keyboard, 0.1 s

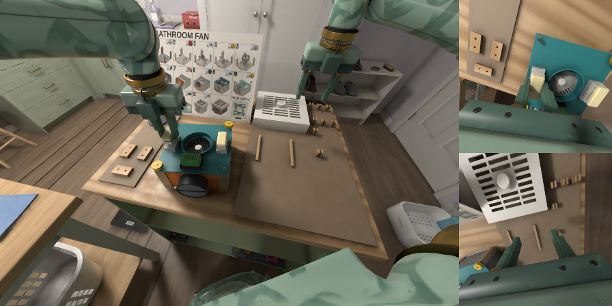R 237 232 411, 0 100 0, 98 0 -21, 60. L -156 270 292, 0 100 0, 100 0 -5, 23. Base. Head -17 50. Camera 1265, 0 77 64, 100 0 0

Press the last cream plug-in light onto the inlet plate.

L> d1 f2 x23
